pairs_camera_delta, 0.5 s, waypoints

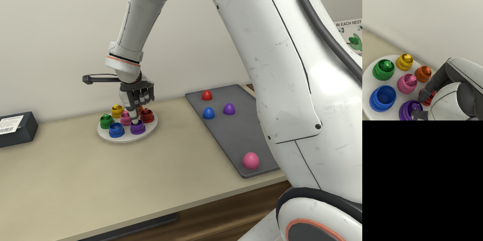R -166 -15 858, 6 84 54, -10 -54 84, 8, tips 22 46 177, 22 87 177, 10 63 94, -14 59 84, -31 58 76. Base. Camera 521, -6 -84 -55

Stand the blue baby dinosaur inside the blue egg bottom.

position x=+110 y=-34 z=+16 rotation rx=-0.2 ry=-2.7 rz=-2.0 grip=+10 thumb thumb_x=-1 thumb_y=-7 thumb_z=+0 index index_x=-1 index_y=+6 index_z=+0 middle middle_x=-1 middle_y=+0 middle_z=+7 ring ring_x=+0 ring_y=-2 ring_z=+10 little little_x=+1 little_y=-3 little_z=+9
